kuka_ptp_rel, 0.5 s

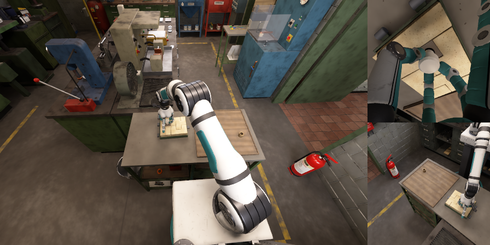R joints -24 57 75 0 48 111, 654 260 89, 0 0 -100, 5 -100 0, 28, tips 0 -22 146, 100 -33 140, 13 18 146, -12 17 146, -91 -30 145. Torso joints 805. Base. Camera 18 184 893, 60 -4 -80, -7 -100 0

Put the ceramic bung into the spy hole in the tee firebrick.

PTP_REL {A1 0.01, A2 1.52, A3 -0.70, A4 0.00, A5 -0.83, A6 0.00}
GRIP(13.1)
SET_middle({middle_x 0.1, middle_y -2.1, middle_z -0.1})
